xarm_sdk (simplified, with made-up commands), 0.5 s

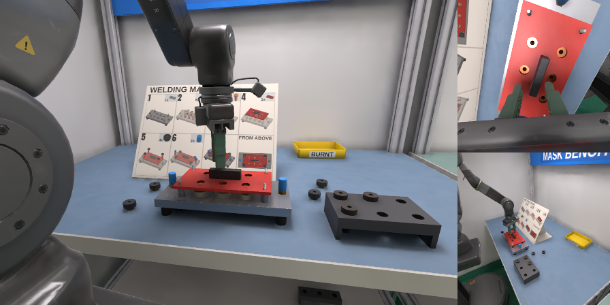R 451 -51 110, 0 0 -100, -88 -47 0, 35. Base. Camera -9 -212 265, 92 28 -28, 28 -96 -2
arm.set_servo_cartesian([451.0, -51.1, 109.5, 180.0, -0.1, -61.7])
arm.set_gripper_position(267)
base.move(0.0, 0.0, 0.0)

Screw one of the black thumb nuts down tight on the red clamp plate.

arm.set_servo_cartesian([469.8, 61.3, 119.4, 180.1, 0.1, 1.1])
base.move(-0.2, 0.2, 0.0)
